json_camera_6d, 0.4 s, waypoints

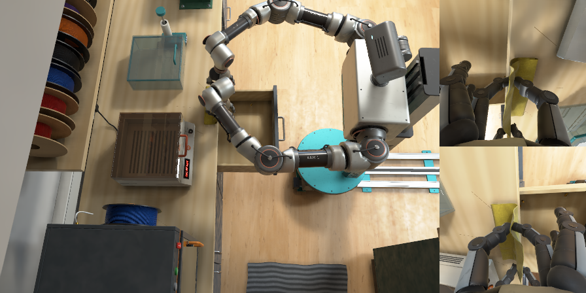R -12 -282 1575, -11 34 93, 99 7 10, 0, tips 0 -10 144, 23 78 145, 0 5 145, -23 78 145. L -14 -147 1534, -11 34 93, -99 -6 -10, 0, tips 0 10 143, 23 -78 145, 0 -5 144, -23 -78 145. Base. Camera 2313, -7 -35 -94
{"right": {"position": [-0.012, -0.282, 1.575], "rotation": [0.029, -0.938, 0.346, 0.993, 0.066, 0.096], "gripper": 0.000, "thumb": [0.000, -0.010, 0.144], "index": [0.023, 0.078, 0.145], "middle": [0.000, 0.005, 0.145], "ring": [-0.023, 0.078, 0.145]}, "left": {"position": [-0.014, -0.147, 1.534], "rotation": [-0.023, 0.938, -0.346, -0.993, -0.061, -0.100], "gripper": 0.000, "thumb": [0.000, 0.010, 0.143], "index": [0.023, -0.078, 0.145], "middle": [0.000, -0.005, 0.144], "ring": [-0.023, -0.078, 0.145]}, "base": [0.000, 0.000, 0.000]}

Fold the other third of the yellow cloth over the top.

{"right": {"position": [-0.039, -0.273, 1.600], "rotation": [0.025, -0.938, 0.347, 0.993, -0.015, -0.113], "gripper": 0.000, "thumb": [0.000, 0.019, 0.126], "index": [0.023, 0.079, 0.145], "middle": [0.000, -0.036, 0.113], "ring": [-0.023, 0.078, 0.145]}, "left": {"position": [-0.032, -0.141, 1.550], "rotation": [-0.026, 0.938, -0.346, -0.993, 0.015, 0.116], "gripper": 0.000, "thumb": [0.000, -0.016, 0.126], "index": [0.023, -0.077, 0.145], "middle": [0.000, 0.031, 0.116], "ring": [-0.023, -0.078, 0.145]}, "base": [0.000, 0.000, 0.000]}
